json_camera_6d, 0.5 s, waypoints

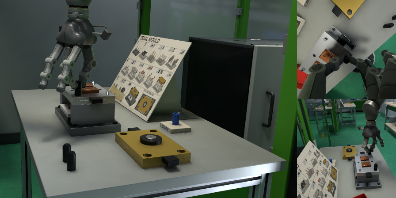R -202 -51 1035, -5 98 21, -46 17 -87, 13, tips 0 -20 175, 30 107 169, 0 17 177, -30 107 169. Camera 340, 5 -97 -22
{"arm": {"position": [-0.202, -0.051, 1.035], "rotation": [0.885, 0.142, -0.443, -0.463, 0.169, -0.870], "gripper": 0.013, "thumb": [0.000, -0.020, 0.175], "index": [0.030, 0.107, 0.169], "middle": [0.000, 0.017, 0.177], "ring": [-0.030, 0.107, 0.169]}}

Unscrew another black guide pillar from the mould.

{"arm": {"position": [-0.202, -0.052, 1.034], "rotation": [0.800, -0.094, 0.592, 0.598, 0.203, -0.776], "gripper": 0.000, "thumb": [0.000, -0.003, 0.168], "index": [0.030, 0.096, 0.176], "middle": [0.000, -0.009, 0.165], "ring": [-0.030, 0.096, 0.176]}}
